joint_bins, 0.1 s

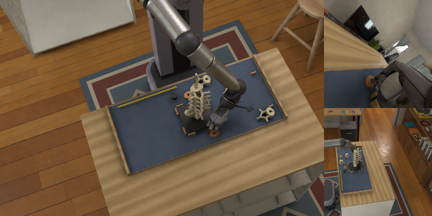R joints 89 -10 31 62 74 81 -36, 566 -72 813, 19 -32 -93, 47 -80 38, 0, tips 18 37 68, 15 39 104, 5 37 63, -8 34 56. Torso joints 808. Base. Camera 1181 -386 2475, -43 8 -90, 33 94 -7

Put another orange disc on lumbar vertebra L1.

128 128 128 128 128 128 128 0 128 128 128 128 128 128 128 128 128 128 128 128 128 128 128 128
